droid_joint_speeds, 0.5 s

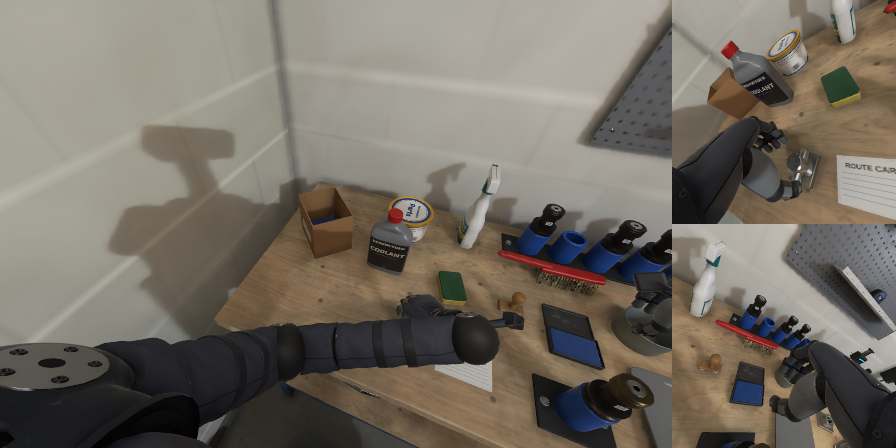R joints 84 79 -91 122 -140 66 -106, 523 -374 262, 16 -5 -99, 94 -31 17, 35, tips 15 22 124, 21 72 125, 4 72 125, -13 73 122, -27 74 109. L joints 33 -4 -65 92 -9 -113 91, 456 -51 93, 0 0 -100, -83 -56 0, 59, tips 15 -9 125, 21 -83 126, 4 -84 125, -12 -84 122, -28 -86 109. Torso joints 879. Camera 126 30 694, 66 27 -70, 37 -93 0

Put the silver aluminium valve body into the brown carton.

[0.00, 0.00, 0.00, 0.00, 0.00, 0.00, 0.00, 0.63, 0.000, 0.000, 0.000, 0.000, 0.000, 0.000, 0.000, 0.000, 0.000, 0.000, 0.000, 0.000, 0.000, 0.000, 0.000, 0.09, 0.06, -0.20, -0.15, 0.19, 0.13, 0.24, 0.55, 0.000, -0.008, 0.000, 0.000, 0.015, -0.001, 0.000, 0.014, 0.000, 0.000, 0.015, 0.000, 0.000, 0.016, 0.000, -0.001]
